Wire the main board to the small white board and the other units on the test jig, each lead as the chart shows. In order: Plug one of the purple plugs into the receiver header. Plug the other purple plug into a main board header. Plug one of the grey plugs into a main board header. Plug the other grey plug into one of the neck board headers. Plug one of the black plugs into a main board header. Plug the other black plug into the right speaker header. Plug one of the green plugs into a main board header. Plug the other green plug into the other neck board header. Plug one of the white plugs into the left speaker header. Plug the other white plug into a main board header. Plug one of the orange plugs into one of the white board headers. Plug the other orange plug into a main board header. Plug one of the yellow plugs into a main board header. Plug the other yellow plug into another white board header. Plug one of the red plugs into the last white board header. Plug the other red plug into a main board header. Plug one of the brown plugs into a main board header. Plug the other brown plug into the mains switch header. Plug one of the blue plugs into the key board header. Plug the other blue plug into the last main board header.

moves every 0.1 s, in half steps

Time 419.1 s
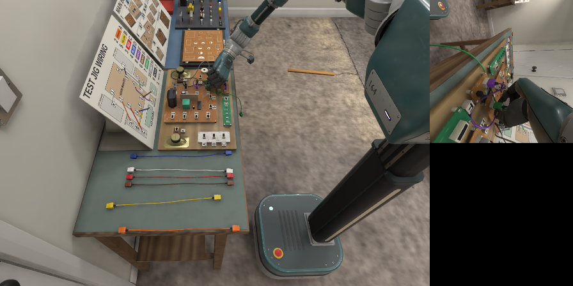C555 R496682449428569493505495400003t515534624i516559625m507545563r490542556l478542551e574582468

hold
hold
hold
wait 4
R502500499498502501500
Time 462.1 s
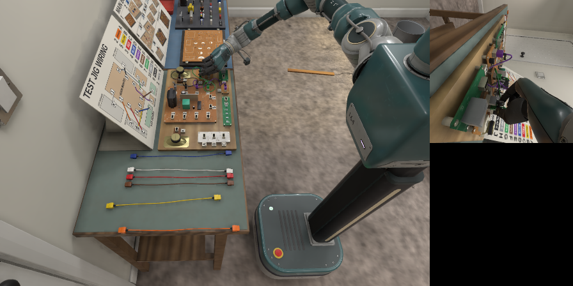C555 R490680466415552500490485402000t513538624i516556625m506543573r490541565l478539558e587601471

R506486499t502495500i499504500l501500502
R507482500503498498500t502492500i499507500r500499501
R509482499505498497500t500495500
R509484499507496496500t500497500
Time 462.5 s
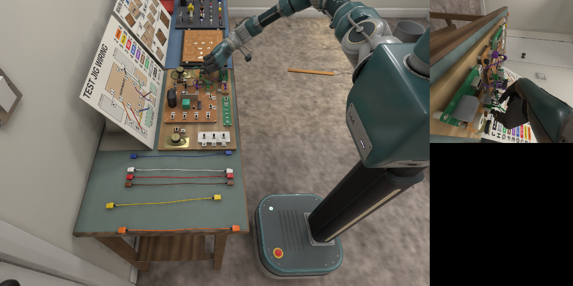C555 R491677467416554501491488401009t515529624i515563625m506543574r490540566l479539560e589598471

R509486499508496498500
R509486499508496498500
R509484499509494495500
R509484499509494495500
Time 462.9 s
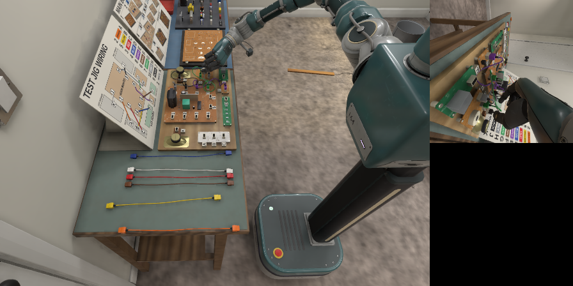C555 R493674467417556501495494400009t515529624i515564625m506543574r490540566l479539560e592596472

R510484497509494495500
R511486498509496495500
R509486499507496496500
R506492499
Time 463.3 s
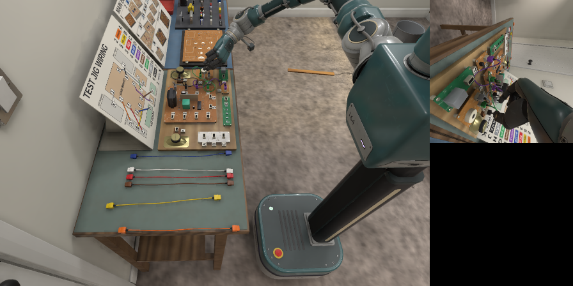C555 R494672467419559501498500400009t515529624i515564625m506543574r490540566l479539560e594593472

hold
R502500499502500499500
hold
hold
R501496497
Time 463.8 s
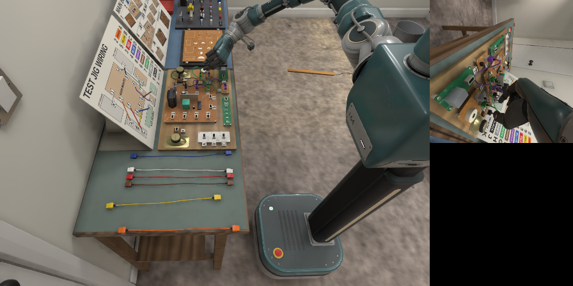C555 R494672467420559502498501400009t515529624i515564625m506543574r490540566l479539560e594593472

R502488499e497494499
R502474499e497480499
R503458498e500466500
R502450496e502462499
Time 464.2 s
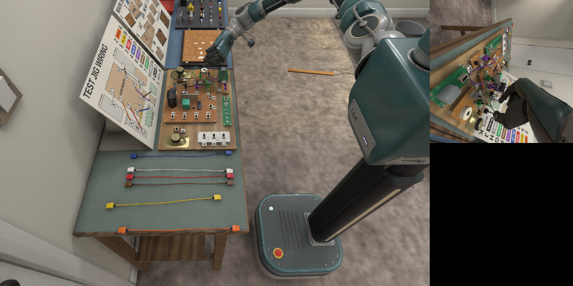C555 R494667468420559502498501400009t515529624i515564625m506543574r490540566l479539560e595588472

R502454496e500466500
R502468496e496472500
R501468497e496472500
R501466497e496472500
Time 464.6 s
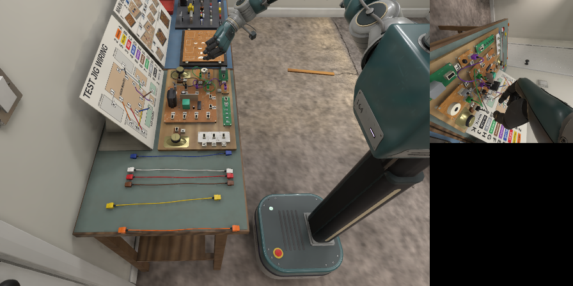C555 R494658467420559502498501400009t515529624i515564625m506543574r490540566l479539560e595581472

R502466499e496472500
R502468499e496472500
R501466497e496472500
R502468496e496472500
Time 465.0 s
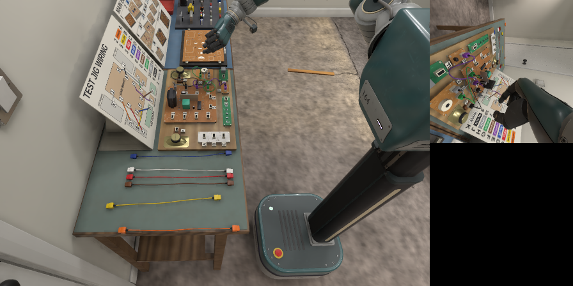C555 R494651467420559502498501400009t515529624i515564625m506543574r490540566l479539560e595574472

R503468498e496472500
R503476498e493476500
Re491488501
R501498497
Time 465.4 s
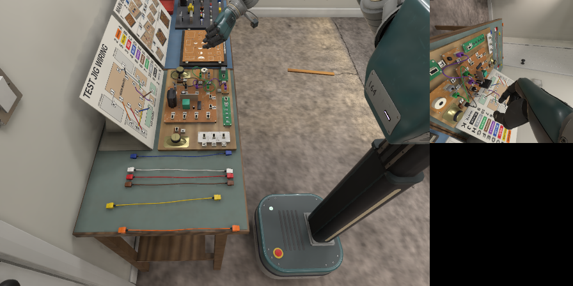C555 R494647467420559502498501400009t515529624i515564625m506543574r490540566l479539560e595568472

hold
hold
hold
R506494490499500498500t500502500i500499500
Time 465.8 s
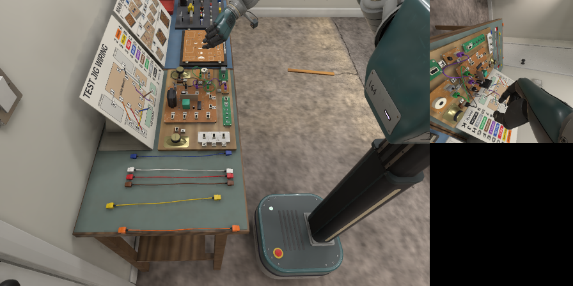C555 R494647467420560502498500400009t515529624i515564625m506543574r490540566l479539560e595568472

R509490483499500494500t501506499i501495499m500500498r500501498l500500498
R513486474501500490500t500501500i500499500m500500501r500501500l500500499
R516482468502498487500t500504499i500496499m500500499r500500499l500500499
R520478458500498484500t499499501i499501501m500500501r500500501l500500501
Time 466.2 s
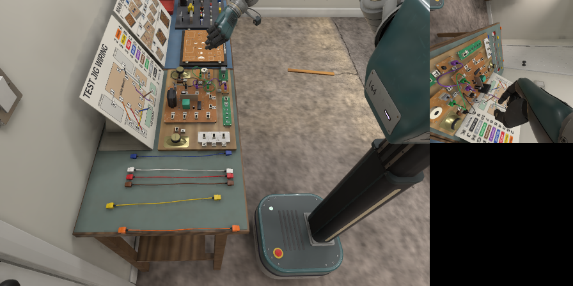C555 R497644462425566501499501400004t515533624i516561625m506543573r490540565l479539559e597565472

R521476453500498479500t500502500i500499500
R523472443499498475500t500499501i500501501r500500501
R522472434498498473500t500503499i500497499
R520474431500498472500t501506498i501493498m500500497r500500497l500500498e504494500
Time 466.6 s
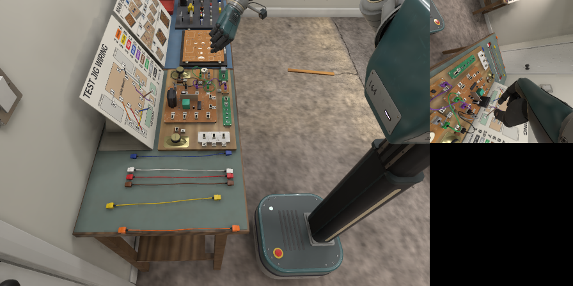C555 R502639449438579500501500400002t515535624i516560625m506543574r490540566l479539560e600560471

R516476428499498470500t500501500i500501500m500500501r500499500l500499500
R512482429499498470500t500502500i500499500m500501500r500500499l500500499
R509490428499500470500t499497501i499502501m500500502r500500502l500500501
R504494426499500470500t500501500i500499500m499500500r500500501
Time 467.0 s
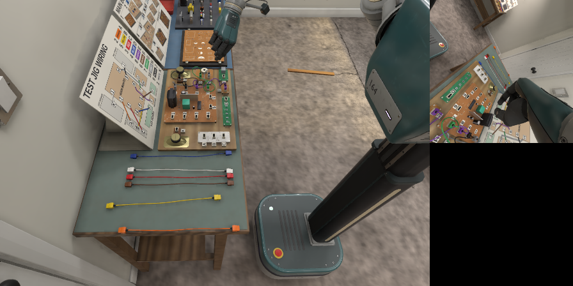C555 R505636433457590499502500400000t515536624i516559625m506543574r490540566l479539559e597562471

R502498423499500470500t500504499i500496499m500500498r500501498l500501498
R501498421501500469500t500501500i500500501m500501500r500501500l500500501
R501500421501500469500t500504499i500497499m500500499r500500499l500500499
R498502420501500469500t500499500i500501500m500500501r500499502l500500501
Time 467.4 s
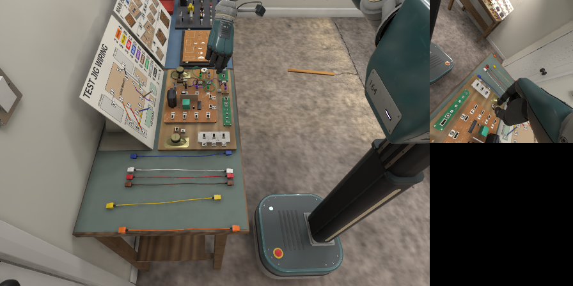C555 R505637417479598500502500400000t515539623i516556625m506544573r490541565l479539559e587573471

R498504420501500469500t500498501
R501508421499502470500i500502501m500500501r500500501
R506514423500502472500
R508518426500500472500t500503499i500498499r500500499
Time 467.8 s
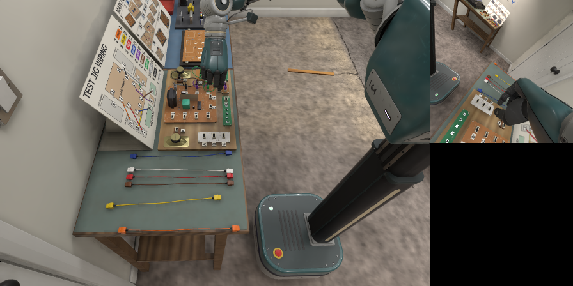C555 R506640400501600500501500400000t515536624i516558625m506544574r490540566l478539559e573586467

R506520427500500472500t500501500i500499500r499500500
R507528429501500474500t500504499i500498499r500500499e442536467
R509534432502500476500t500499501i500501501r500500501
R511538436499500475500t500501500i500499500r501500500
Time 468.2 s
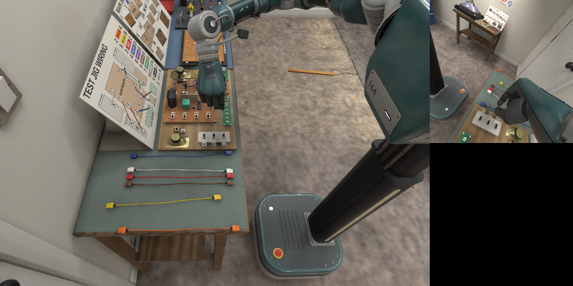C555 R508646385521598500501500400000t515538624i516557625m506544574r490540566l478539559e560595459

R511540436499500475500t500504499i500497499m500500497r500501498l501500498
R511540436500500477500t500501500i500501500m500499500r500501500l501500500
R511540436500500477500t500499500i500500501m500500501r500500501l500500501
R511544438500500477500t500501500i500499500m500500501r500500501l500500501
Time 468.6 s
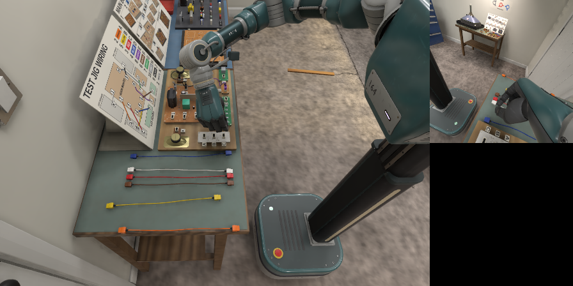C555 R511655371539592500502500400000t515539624i516556625m506543574r490540566l479539559e550603450

R510550441501500478500t500501500i500500501m500500501l500500501
R508552447501500481500t500503500i500496500
R508554449499500482500t500503500
R506560458500500484500t500501500i500497499
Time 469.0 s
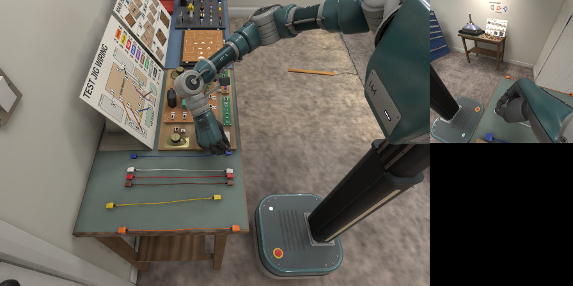C555 R513667360553585500502499400000t515541624i516554626m506543574r490541566l479539560e544612439

R503562466502500487500t500506498i501493497m500500498r500500498l500500498
R504560475501500490500t500508497i501492497m500500497r500500497
R505554481499500494500m500500497l501500497
R503548489500500496500t501507498m500500497r500500497
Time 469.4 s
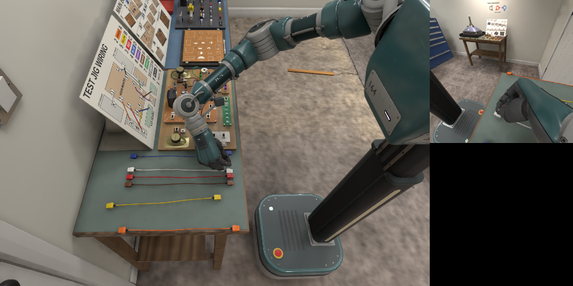C555 R513680355559580501502499400000t515542624i516553625m506543571r490541563l479539557e541619430

R500540493m500500497r500500497l500500498
R501528495m500500497r500500497l500500498
R502520496m500500497r500500497l500500498
Rm500500497l500501498
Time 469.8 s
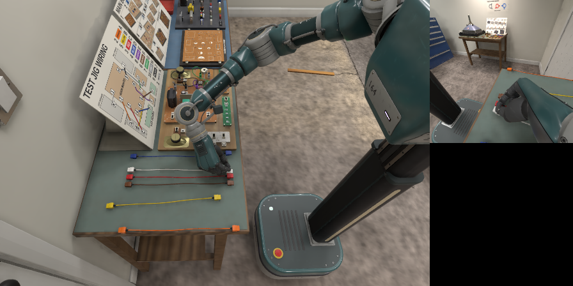C555 R513686355560580501502500400000t515542624i516553625m506543568r490540560l479539554e541621426

Rm500500497r499501498l500501498
Rm500501498
Rm500501498l500501499
Rr500501499l500501499
hold
R502500499
R502502499
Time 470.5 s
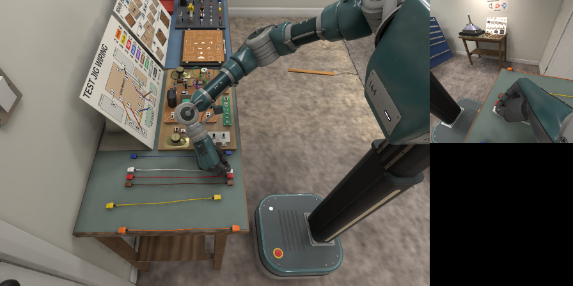C555 R513686355560580501502500400000t515542624i516553625m506545564r490542557l478541552e541621426

R503504501
R504506502
R504508502
hold
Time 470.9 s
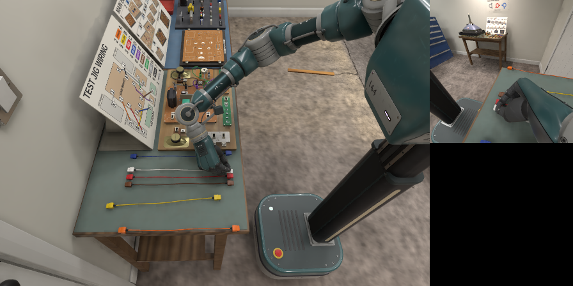C555 R513687356560580501502500400000t515542624i516553625m506545564r490542557l478541552e541622426

R502502499
R502502499
R502502499
R502504499
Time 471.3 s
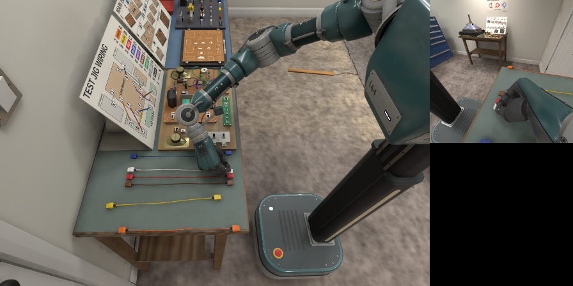C555 R513688356560580501502500400000t515542624i516553625m506545564r490542557l478541552e541622426

hold
R502502499
R502500499i501493498
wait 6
R503502498
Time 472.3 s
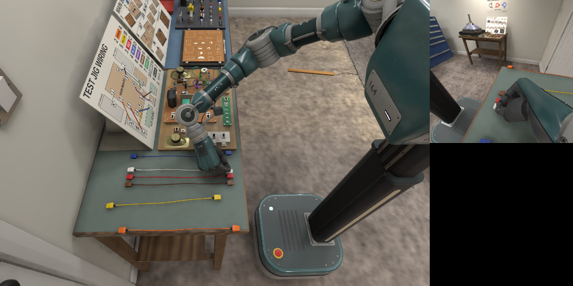C555 R513688356560580501502500400000t515542624i516552626m506545564r490542557l478541552e541622425

R506502499
R512500500
R514500501
R514500501
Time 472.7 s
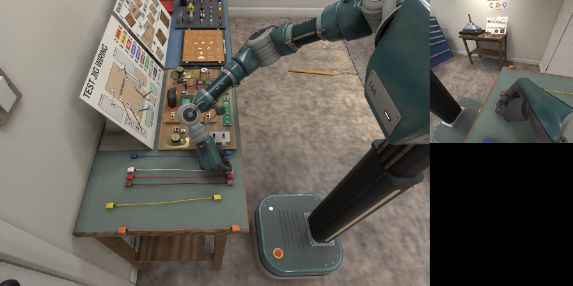C555 R515688356559580501502500400000t515542624i516552626m506545564r490542557l478541552e542622427

R513500499
R512500500
R513500502
R513500502
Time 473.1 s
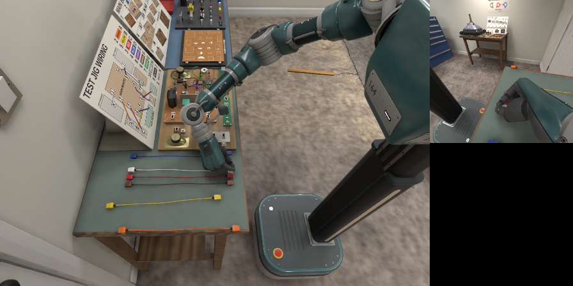C555 R517688357560580501502500400000t515542624i516552626m506545564r490542557l478541552e544622428

R513500502
R510500501
R512498500
R512498500
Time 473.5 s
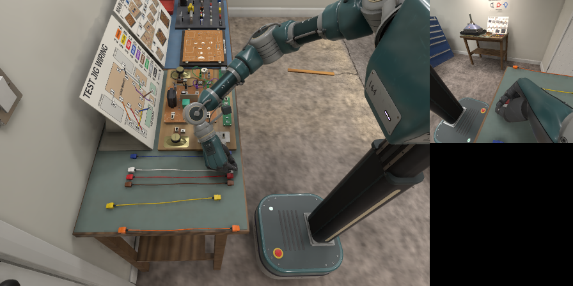C555 R520688357560580501502500400000t515542624i516552626m506545564r490542557l478541552e545622430

hold
hold
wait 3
R504500495t501506498i501494498m500500501
R507502492t500501499i500499499m500499504r500499504l501498502
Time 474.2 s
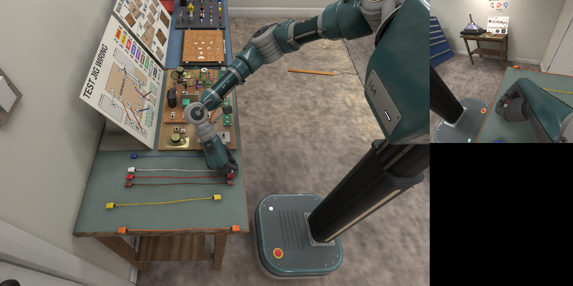C555 R520688357560580501502500400000t515542624i516552626m506545564r490542557l478541552e545622430

R508502491t500496500i499504500m500500506l501498505
R508502491t500489500i499510500m500499505r500499507l500499504
R506504490t500495500i499505500m500500502l500500502
R504506491t500492500i499508500m500500502r500500504l500500502
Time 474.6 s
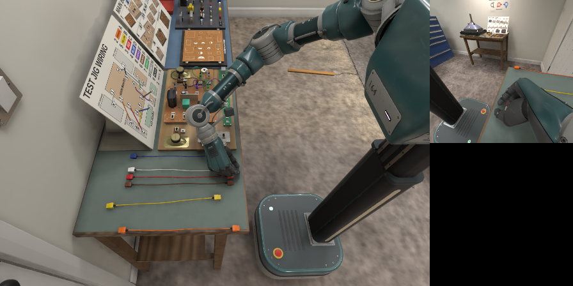C555 R521689355560580501502500400002t515534624i516559625m506544570r490540564l478540557e545623430

R503504494m500500502r500500502
R502502496m500500502l500500502
Rm500500502
Rm500500502
hold
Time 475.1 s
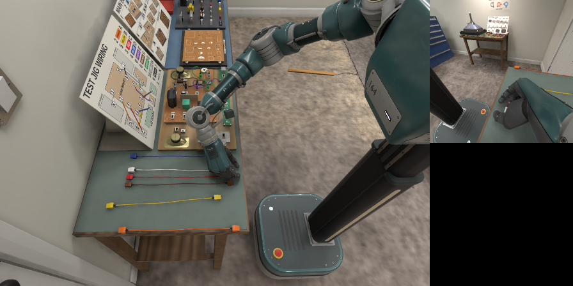C555 R521690355560580501502500400009t515530624i515564625m506544574r490540566l478540559e545623429

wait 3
R499498498
R495498499
R490500499
R490500499
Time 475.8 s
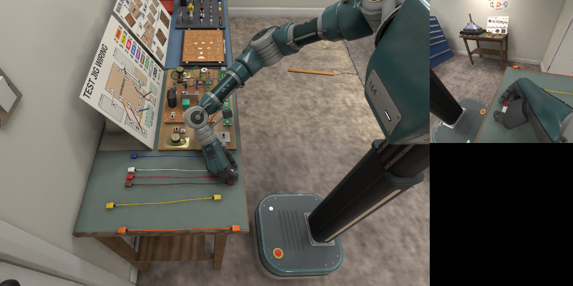C555 R520690355560580501502500400009t515530624i515564625m506544574r490540566l478540559e545623428

R490500499
R490500499
R490500499
R492500498
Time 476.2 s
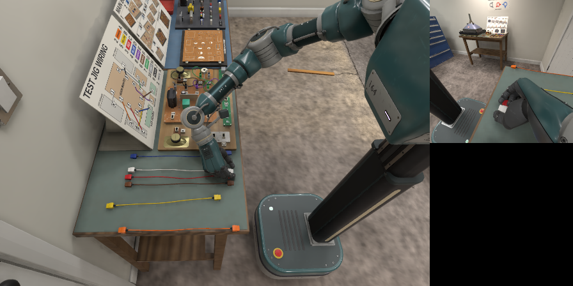C555 R517690355560580501502500400009t515530624i515564625m506544574r490540566l478540559e543623427

R492500498
R490498499
R490498499
R490500499
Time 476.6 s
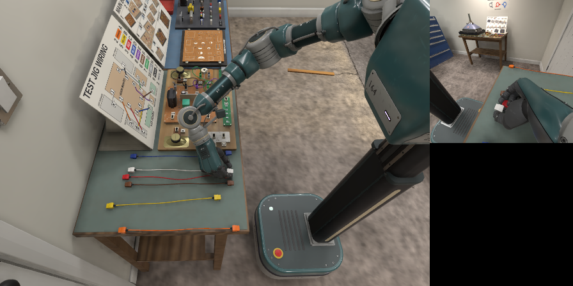C555 R515690355560580501502500400009t515530624i515564625m506544574r490540566l478540559e542623425

R492502498
hold
R499500498
hold
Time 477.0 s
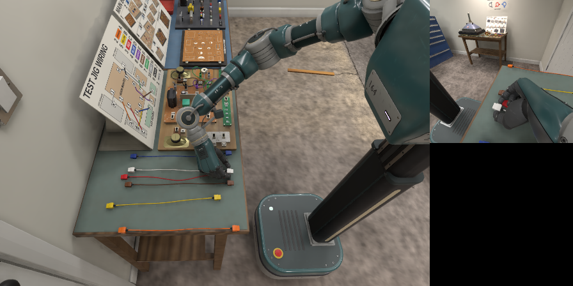C555 R514690355560580501502500400009t516530624i515564625m506544574r490540566l478540559e541623424

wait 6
Rt499504500i500495500
hold
Rt500505500i501495500
Rt500505500i501496500
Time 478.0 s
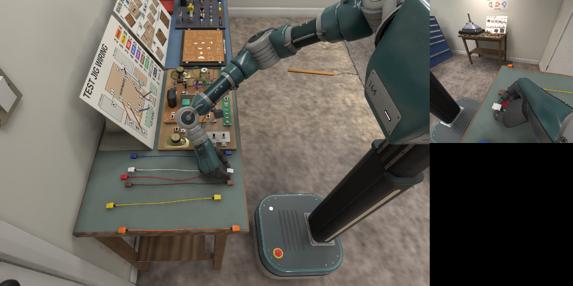C555 R513690355560580501502500400006t516531625i515561626m506544574r490540566l478540559e541623424

R503500498t500504499i501495499r500500499
Rt500509497i501491497m500500497r500500497l501500498
Rt500511496i501489496
Rt500507498i501494498m500500497r500500497l501500497
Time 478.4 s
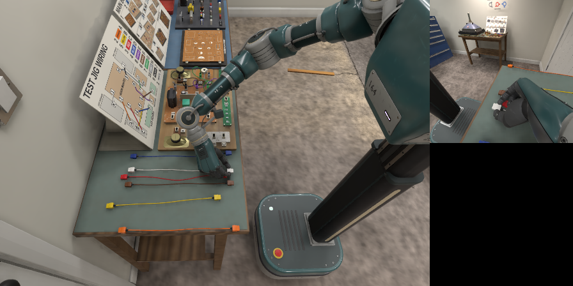C555 R514690355560580501502500400004t516532624i516559626m506544572r490540564l479540557e541623424

Rt500505498i501495498m500500497r500500497
Rm500500497r500500497l500500498
Rm500500497r500500497l500500498
Rm500500497r500501498l500501498
hold
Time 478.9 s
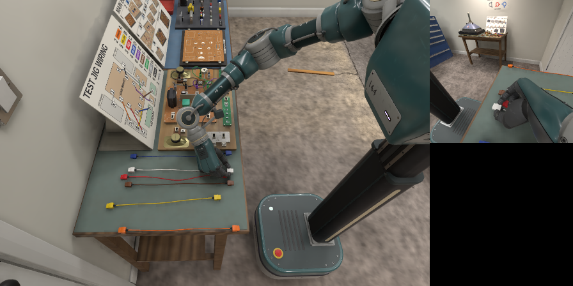C555 R514690355560580501502500400005t515532624i516559625m507544568r490540560l479540554e541623424

hold
R502494499
R504490500
R511488498
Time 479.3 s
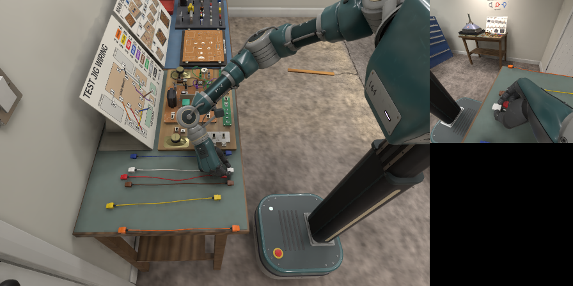C555 R514689355560580501502500400005t515532624i516559625m507544567r490541559l479541553e541623425

R518488499
R524492502
R527496503
R529500502499500503500
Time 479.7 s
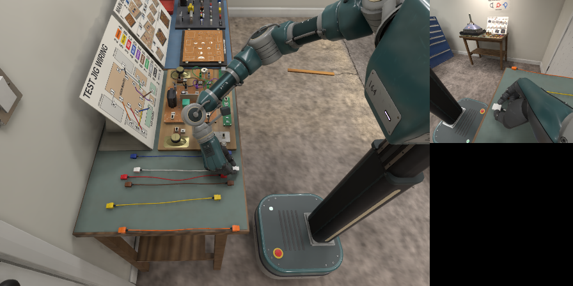C555 R519688356559581501502500400005t515532624i516559625m507544567r490541559l479541553e544622429

R529500502
R529500502t501506499i500496499
R531500501501500502500
R531502501500500504500
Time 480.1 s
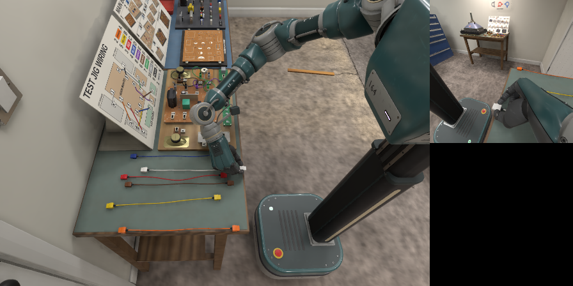C555 R524688356558581501502500400005t515532624i516560625m507544567r490541559l479541553e547622433

R529504502500502507500
R529510502500502512500
R528512500501500513500
R522508499500500512500
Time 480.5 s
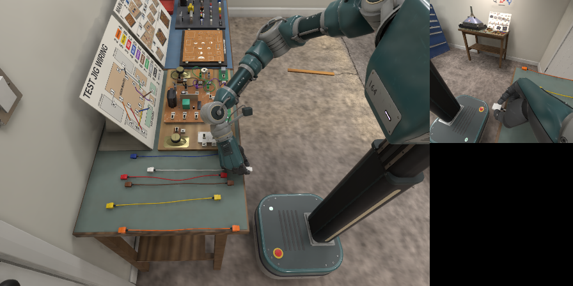C555 R531690357551586501501500400004t515533624i516560625m507544567r490541559l479541553e552622438

R515506498499500510500
R508504498
hold
hold
hold
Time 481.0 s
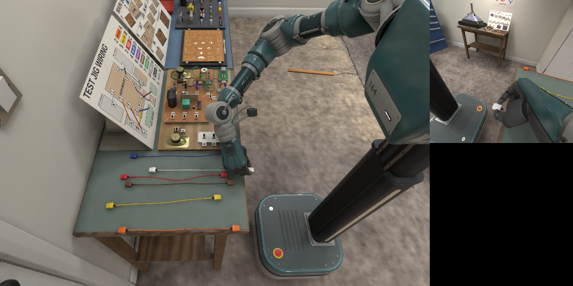C555 R532691356548588500501499400004t515533624i516560625m507544567r490541559l479541553e554622439

R502500499501500502500
hold
hold
Rt501504499
Rt500501500i500499500
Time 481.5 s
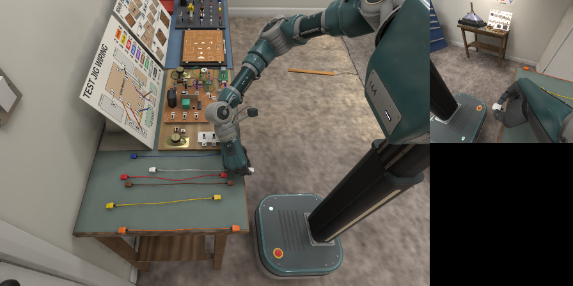C555 R532691357547588500501500400005t515532624i516560625m507544567r490541559l479541553e554621439

Rt500499500i500501500
Rt500499500i500501500
Rt500498500i500502500
Rt500498500i500503500
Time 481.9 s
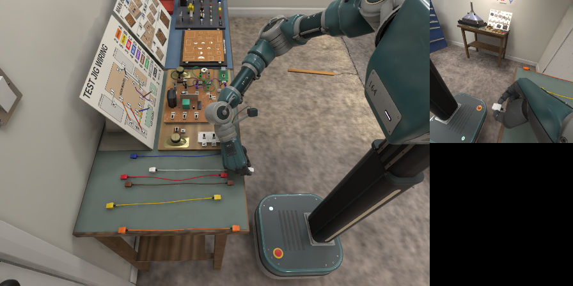C555 R532691357547588500501500400007t515531624i516561626m507544567r490541559l479541553e554621439

Rt500495500i499506500m500500501r500500501l500500501
Rt500497500m500500502r500499503
Rt500498500r500498503l500499502
Rm500500502r500499503
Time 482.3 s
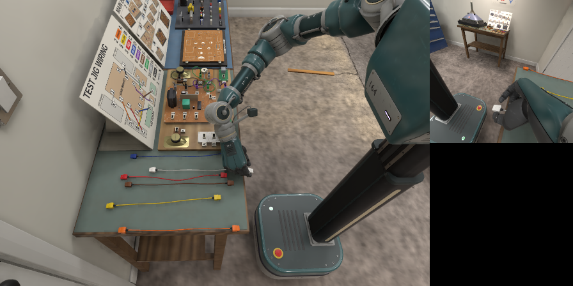C555 R532691357547588500501500400014t515527624i515567626m507544568r490540562l479540555e554621439

Rm500500502l500500502
Rm500500502r500500502l500500502
Rm500500502r500500502
Rm500500502l500500502
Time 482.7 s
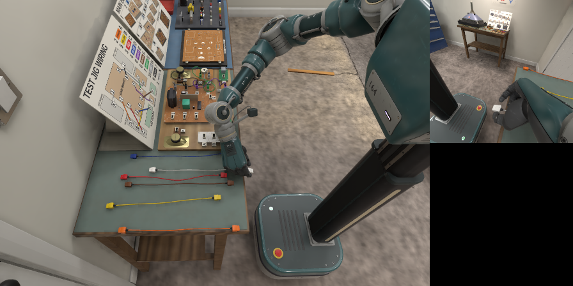C555 R532691357547588500501500400014t515527624i515567626m507544571r490539564l478540557e554621439

Rm499500502r500501501
Rm499500502r500501501l500499502
Rm500500502
Rm500500502
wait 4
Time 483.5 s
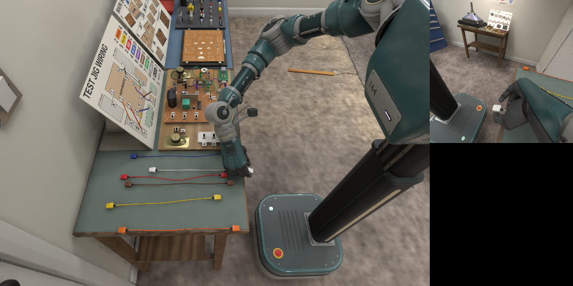C555 R532691357547588500501500400014t515527624i515568626m506544574r490540566l478539560e554621439

R502506499
R502510499502500499500
R502512499
R502510499503502501500
